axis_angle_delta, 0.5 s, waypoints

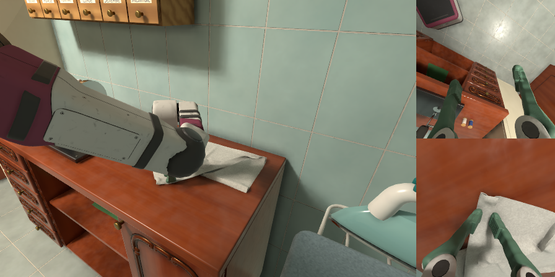R 344 -437 16, 1 0 -100, 99 12 1, 16. L 532 383 209, 0 0 -100, 0 100 0, 100. Camera -233 -418 465, 85 -20 -49, -23 -97 1

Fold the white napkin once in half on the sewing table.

right position: -0.6 -0.1 -0.3; rotation: 0.35 -0.94 0.01 0.4; gripper: 0.6
left position: 0.1 -0.1 0.0
